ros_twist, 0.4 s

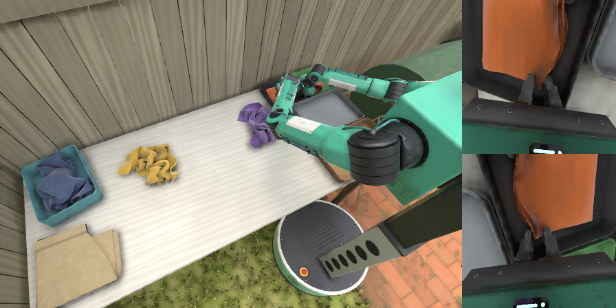R 726 -132 37, 31 9 -95, 95 0 31, 18. L 728 -10 35, 31 -9 -95, -95 0 -31, 18. Base. Camera -49 704 1067, 47 -25 -85, -44 -90 2

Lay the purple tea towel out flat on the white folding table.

right_twist: {linear: {x: -0.015, y: 0.002, z: 0.024}, angular: {x: -0.01, y: 0.07, z: 0.00}}
right_gripper: {position: 0.021}
left_twist: {linear: {x: -0.016, y: 0.000, z: 0.026}, angular: {x: 0.00, y: 0.08, z: 0.00}}
left_gripper: {position: 0.021}
cmd_vel: {linear: {x: 0.000, y: 0.000}, angular: {z: 0.000}}
